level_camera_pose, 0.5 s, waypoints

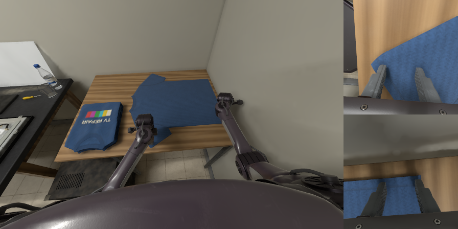R 368 666 455, 34 94 3, 9 0 -100, 44. L -126 667 292, 0 100 0, -9 0 100, 44. Base. Head -5 54. Camera 691, 0 81 58, 100 0 0
R592667364534594503509500400044 L468667323500600500491500600044 B500500500 E500500

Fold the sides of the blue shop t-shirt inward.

R593669364 L468668323
